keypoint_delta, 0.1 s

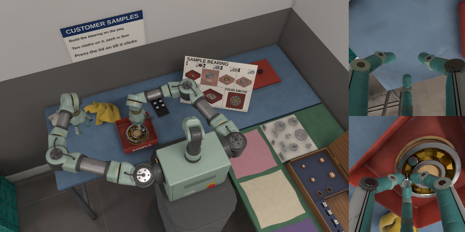R -196 1502 898, 0 100 1, -76 1 -66, 14, tips 0 -15 146, 13 7 145, -13 8 145. L -484 1394 815, 0 100 0, 89 0 46, 45, tips 0 30 147, 27 -15 146, -26 -15 147. Base. Camera 1560, 0 84 54, 100 -1 0

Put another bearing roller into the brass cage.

R500504500489501491510501509t500504498i495497498m506496497 L500500500496500498504500502t500500500i500500500m500500500 B500500500
